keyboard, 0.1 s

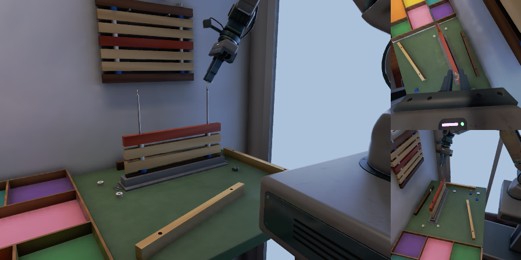R 43 13 857, -48 87 -13, -27 0 96, 15. Base. Camera 315, 0 21 98, 100 1 0

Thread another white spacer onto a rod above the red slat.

> a1 f5 s1 x4
